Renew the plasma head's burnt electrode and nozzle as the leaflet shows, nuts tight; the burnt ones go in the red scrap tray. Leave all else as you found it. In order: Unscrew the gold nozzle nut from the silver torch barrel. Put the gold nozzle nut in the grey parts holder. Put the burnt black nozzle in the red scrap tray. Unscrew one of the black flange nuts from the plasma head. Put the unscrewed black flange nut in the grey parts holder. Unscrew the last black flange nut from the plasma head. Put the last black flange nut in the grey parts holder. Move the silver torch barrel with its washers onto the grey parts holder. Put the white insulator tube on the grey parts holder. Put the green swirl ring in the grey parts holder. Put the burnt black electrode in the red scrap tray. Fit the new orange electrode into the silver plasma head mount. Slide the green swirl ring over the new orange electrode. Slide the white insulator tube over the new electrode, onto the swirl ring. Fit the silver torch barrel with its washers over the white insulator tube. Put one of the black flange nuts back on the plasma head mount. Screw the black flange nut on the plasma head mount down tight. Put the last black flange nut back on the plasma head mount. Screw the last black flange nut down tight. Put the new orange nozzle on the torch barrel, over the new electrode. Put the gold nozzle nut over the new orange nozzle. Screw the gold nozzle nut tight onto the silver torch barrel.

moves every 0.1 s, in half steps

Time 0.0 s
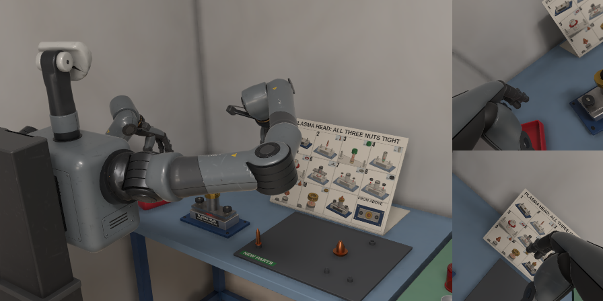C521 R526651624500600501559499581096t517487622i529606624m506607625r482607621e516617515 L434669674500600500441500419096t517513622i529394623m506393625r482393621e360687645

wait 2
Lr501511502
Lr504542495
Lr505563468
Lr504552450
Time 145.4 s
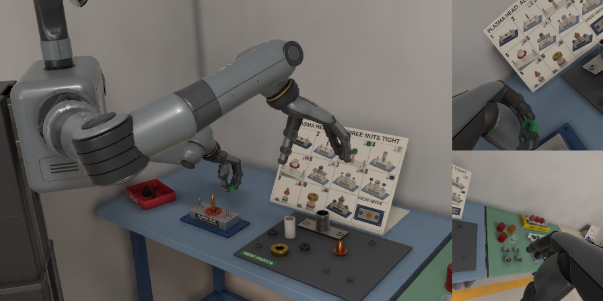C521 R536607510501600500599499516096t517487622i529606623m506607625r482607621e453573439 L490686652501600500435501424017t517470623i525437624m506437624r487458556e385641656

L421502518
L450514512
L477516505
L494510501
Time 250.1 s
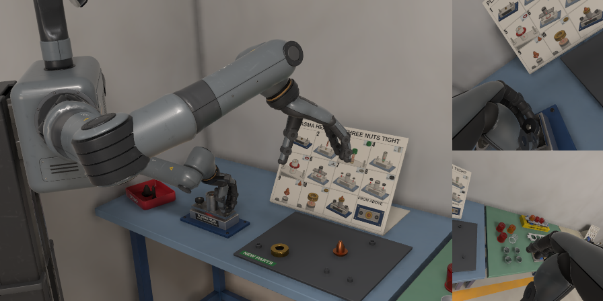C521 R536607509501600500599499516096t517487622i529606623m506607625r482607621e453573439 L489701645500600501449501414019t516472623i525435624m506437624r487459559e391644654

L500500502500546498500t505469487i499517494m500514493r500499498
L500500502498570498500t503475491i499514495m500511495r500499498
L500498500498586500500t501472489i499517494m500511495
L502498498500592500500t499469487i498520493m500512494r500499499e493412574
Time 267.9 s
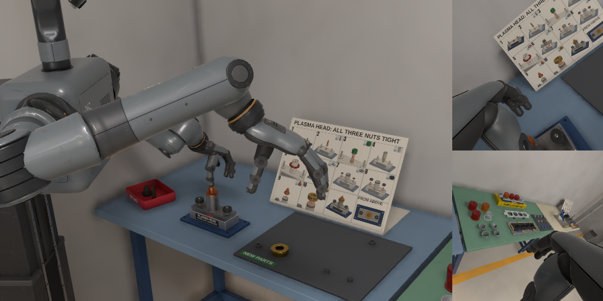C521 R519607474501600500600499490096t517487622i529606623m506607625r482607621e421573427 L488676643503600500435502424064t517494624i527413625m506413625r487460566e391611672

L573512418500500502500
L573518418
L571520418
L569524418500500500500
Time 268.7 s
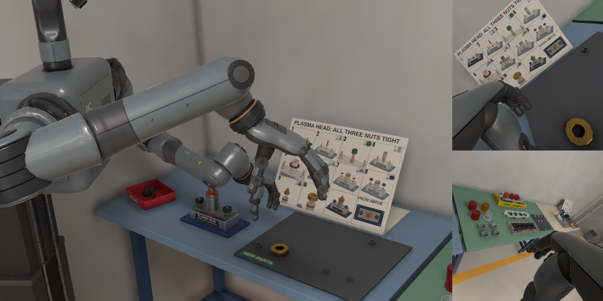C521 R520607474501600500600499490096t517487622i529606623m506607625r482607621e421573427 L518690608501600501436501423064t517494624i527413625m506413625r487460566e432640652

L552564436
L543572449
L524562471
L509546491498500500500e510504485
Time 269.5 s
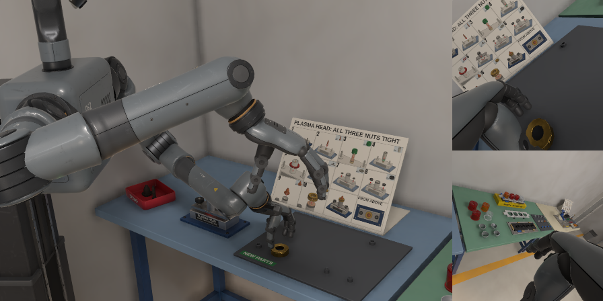C521 R519607474501600500600499490096t517487622i529606623m506607625r482607621e421573427 L526705599501600500436500423064t517494624i527413625m506413625r487460566e442645639

L500502500
L500510502
L498518504500502498500
L498524502
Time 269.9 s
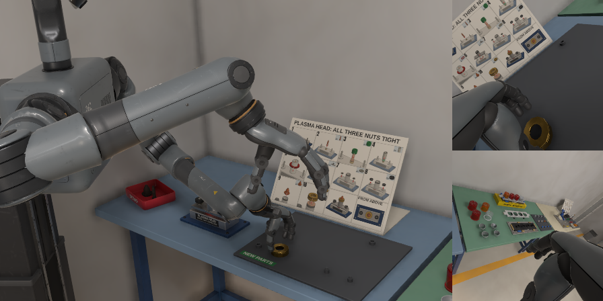C521 R520607474501600500600499490096t517487622i529606623m506607625r482607621e421573427 L526708599501600500435501424064t517494624i527413625m506413625r487460566e441645639

L498526500500500500500
L500524500
L500520498
L500512500
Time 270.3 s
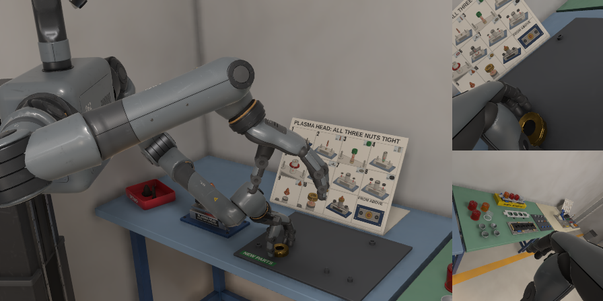C521 R520607474501600500600499490096t517487622i529606623m506607625r482607621e421573427 L526713599501600500435501424064t517494624i527413625m506413625r487460566e441646637

L500504500
hold
hold
Lt500498500i500503500m500503500
Lt500493500i499509500m500508500
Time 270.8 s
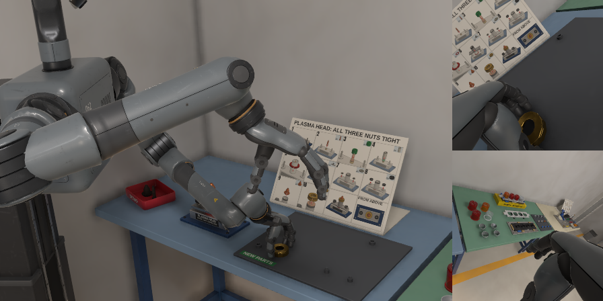C521 R520607474501600500600499490096t517487622i529606623m506607625r482607621e421573427 L526713599501600500435501424062t517493624i527415625m506414625r487460566e441646637

Lt500489500i499512500m500512500
Lt500489500i499512500m500512500
Lt500490500i500505500m500505500
Lt500498499i500501499m500501499
Lt500490498i500504499m500504498r500499498
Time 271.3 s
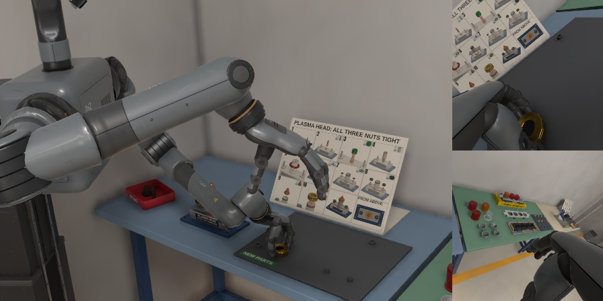C521 R519607474501600500600499490096t517487622i529606623m506607625r482607621e421573427 L526713599501600500435501424046t517486624i526423624m506423625r487460566e441646637

Lt501483497i499508499m500508498r500500497
Lt501481497i499509499m500509498
Lt502480497i499511499m500511498r500500497
Li499511498m500512497r500500497
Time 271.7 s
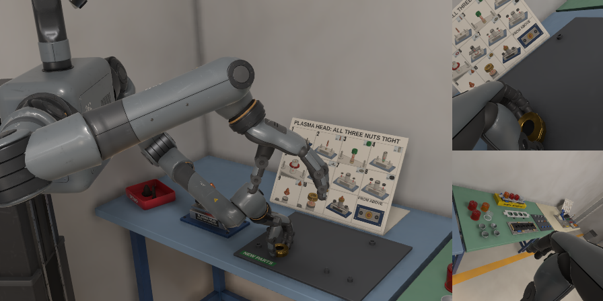C521 R520607474501600500600499490096t517487622i529606623m506607625r482607621e421573427 L526714599501600500435501424044t517484623i526425625m506424625r487460562e441646637

hold
Lm500511497r500500497
L500498500
L500492500
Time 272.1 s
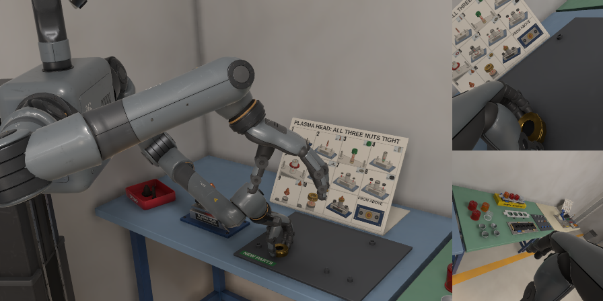C521 R520607474501600500600499490096t517487622i529606623m506607625r482607621e421573427 L526713599501600500435501424044t517485624i526425625m506425625r487460559e441646637

L498480502500498500500t502479496r500499498
L491452511500494500500
L483424520500488500500e491490527
L467416536500482500500r500499499
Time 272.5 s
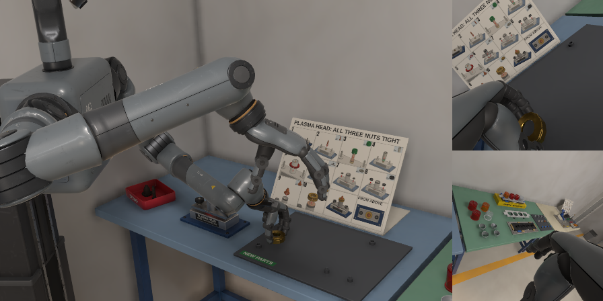C521 R520607474501600500600499490096t517487622i529606623m506607625r482607621e421573427 L523701602502600500440501420044t517485624i526425625m506425625r487459557e439645641

L453422555500480500500
L443432565500480500500
L438440573500480500500
L434450576502482502500e441476549
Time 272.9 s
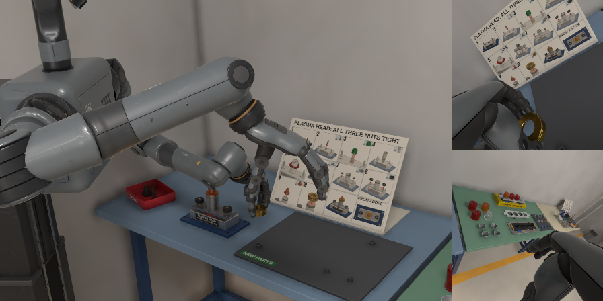C521 R520607474501600500600499490096t517487622i529606623m506607625r482607621e421573427 L511687617502600499453501412044t517485624i526425625m506425625r487458557e428642650

L432456578502482502500e437472549
L431462580502480502500e430470544
L429468582502480500500e423468537
L429472582500480500500e417462534
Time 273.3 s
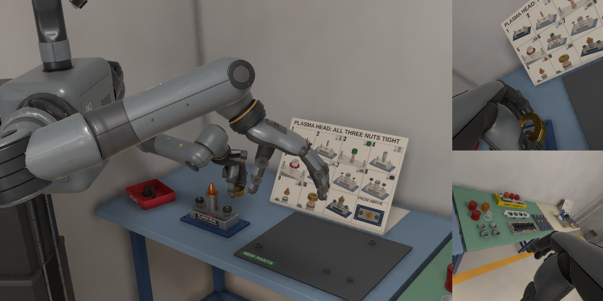C521 R520607474501600500600499490096t517487622i529606623m506607625r482607621e421573427 L496679634502600500465501406044t517485624i526425625m506425625r487458557e412636660

L429478582500480502500e416458528
L429484582502480502500e415456520
L432494578502482500500e418458512
L448510558502486500500e439470504
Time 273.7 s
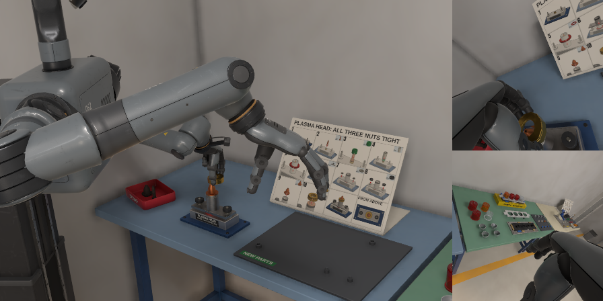C521 R519607474501600500600499490096t517487622i529606623m506607625r482607621e421573427 L481677651502600500479500402044t517485624i526425625m506425625r487458557e394626665

L469524534502490500500
L488532517
L498532504
L500520500
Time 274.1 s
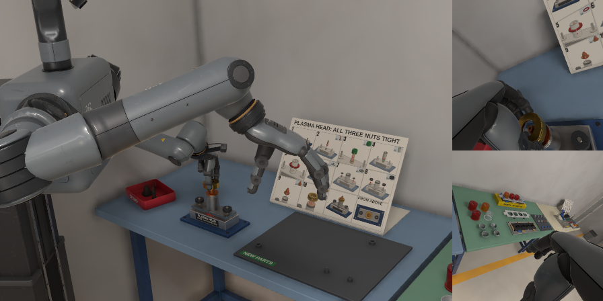C521 R520607474501600500600499490096t517487622i529606623m506607625r482607621e421573427 L478684654502600501482501402044t517485624i526425625m506425625r487458557e389625664

hold
hold
L498498500
hold
hold
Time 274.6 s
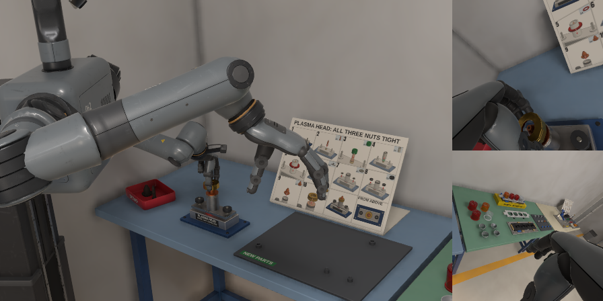C521 R519607474501600500600499490096t517487622i529606623m506607625r482607621e421573427 L478684654502600501482501402044t517485624i526425625m506425625r487458557e389625664

L500514500498498500500
L502528500
L502526500
L500516502
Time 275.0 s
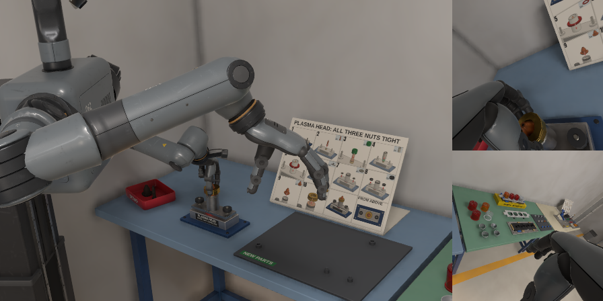C521 R520607474501600500600499490096t517487622i529606623m506607625r482607621e421573427 L478688655502600500483500402044t517485624i526425625m506425625r487458557e389627663

L500506502500500500500
L502502502
L502500500
L500500498
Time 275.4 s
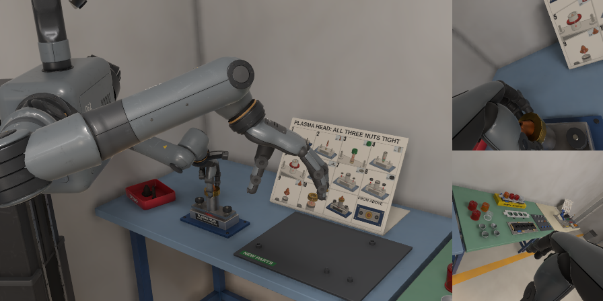C521 R519607474501600500600499490096t517487622i529606623m506607625r482607621e421573427 L478689655501600500483500402044t517485624i526425625m506425625r487458557e389627663

L500500496
L498498498
L496498500
hold
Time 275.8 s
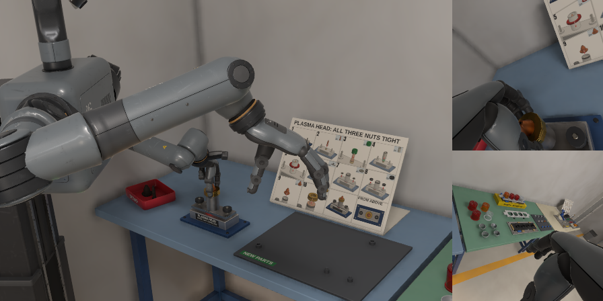C521 R520607474501600500600499490096t517487622i529606623m506607625r482607621e421573427 L478689654502600500483500402044t517485624i526425625m506425625r487458557e389627662

L500500502
hold
L502502502e503496504
L502504500e505496505
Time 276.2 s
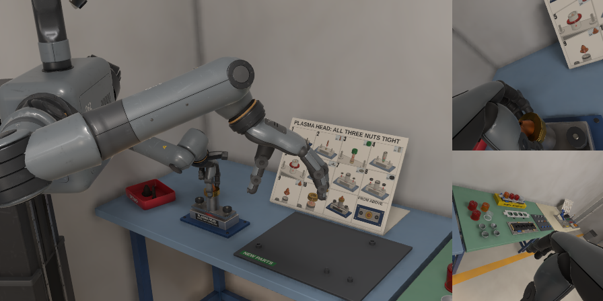C521 R520607474501600500600499490096t517487622i529606623m506607625r482607621e421573427 L478690655502600500483500402044t517485624i526425625m506425625r487458557e389627663

hold
L500500500
hold
hold
L500502498500514502500
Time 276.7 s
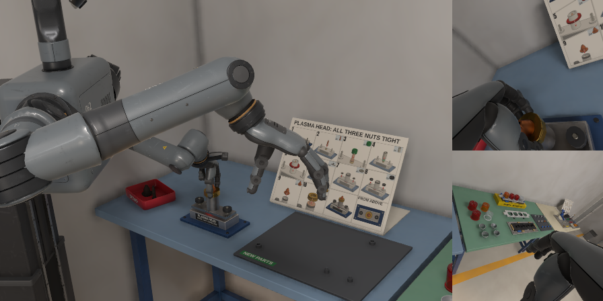C521 R519607474501600500600499490096t517487622i529606623m506607625r482607621e421573427 L478690655501600500481500402044t517485624i526425624m506425624r487458557e390626663

L498502498500530502500
L498502498500548500500
L498502500500562500500e477424535
L498502500500556500500
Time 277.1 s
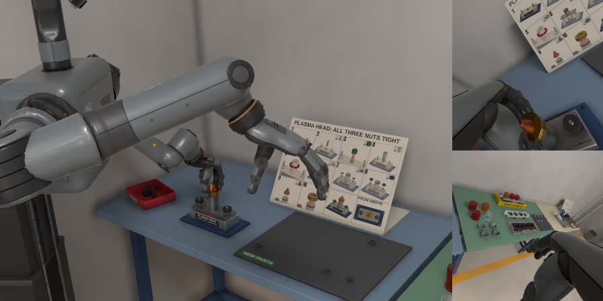C521 R519607474501600500600499490096t517487622i529606623m506607625r482607621e421573427 L478690655501600501446501416044t517485624i526425624m506425624r487458557e386615669

L498502500500538500500
L498502500500520500500
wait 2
L498502500t501484498i500508499m500508498r500499500
Lt500495500i500503500m500503500r500499500
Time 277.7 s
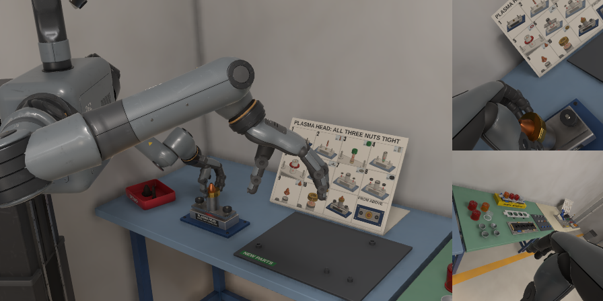C521 R520607474501600500600499490096t517487622i529606623m506607625r482607621e421573427 L478690654501600501435501424045t517485624i526424625m506424625r486457557e384609671

Lt500501500i500499500m500499500r500501500
Lt500501500i500499500m500499500r500501500
Lt500502500i500498500m500498500
Lt500502500i500498500m500498500
Lt500505500i501494500m500494500r500500502
